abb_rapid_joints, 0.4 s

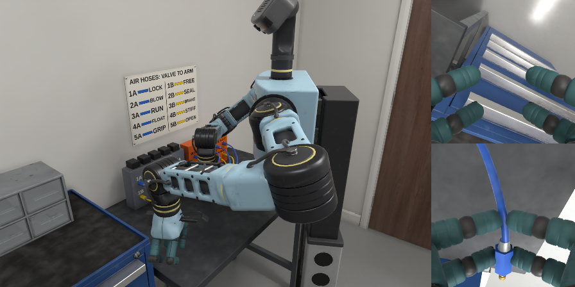R joints 48 21 -81 120 51 -102 -75, 284 -2 972, 0 1 -100, -98 22 0, 1, tips 19 -8 109, 19 10 108, -19 12 107, -19 -12 108. L joints 75 104 -91 136 81 -76 -56, 294 372 1030, 0 -1 -100, -1 100 -1, 33, tips 19 25 110, 19 -25 110, -19 -25 110, -19 25 109. Torso joints 831. Base. Camera 84 919 1549, 17 -91 -37, -99 -17 -2
T_ROB_R: MoveAbsJ [47.5,20.6,-80.7,120.4,51.5,-102.2,-75.2], vmax, fine, tool0;
T_ROB_R: g_MoveTo 1.4;
T_ROB_R: Set_thumb [18.6,-8.0,108.7];
T_ROB_R: Set_index [18.6,9.6,108.1];
T_ROB_R: Set_middle [-18.6,12.4,107.3];
T_ROB_R: Set_ring [-18.6,-12.0,107.8];
T_ROB_L: MoveAbsJ [74.6,104.2,-91.4,136.3,80.8,-75.8,-56.4], vmax, fine, tool0;
T_ROB_L: g_MoveTo 33.5;
T_ROB_L: Set_thumb [18.6,24.8,109.6];
T_ROB_L: Set_index [18.6,-24.9,109.8];
T_ROB_L: Set_middle [-18.6,-25.0,109.6];
T_ROB_L: Set_ring [-18.6,25.1,109.4];
Set_torso [831.2];
Set_base [0.0,0.0,0.0];

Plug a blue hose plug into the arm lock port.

T_ROB_R: MoveAbsJ [55.8,35.4,-74.0,128.1,65.0,-102.3,-46.5], vmax, fine, tool0;
T_ROB_R: g_MoveTo 0.0;
T_ROB_R: Set_thumb [18.6,4.0,98.4];
T_ROB_R: Set_index [18.6,-7.2,94.2];
T_ROB_R: Set_middle [-18.6,-3.4,93.9];
T_ROB_R: Set_ring [-18.6,3.8,94.0];
T_ROB_L: MoveAbsJ [74.6,104.3,-91.4,136.4,80.8,-75.8,-56.5], vmax, fine, tool0;
T_ROB_L: g_MoveTo 33.6;
T_ROB_L: Set_thumb [18.6,25.0,110.1];
T_ROB_L: Set_index [18.6,-24.5,110.1];
T_ROB_L: Set_middle [-18.6,-25.4,109.7];
T_ROB_L: Set_ring [-18.6,24.9,109.5];
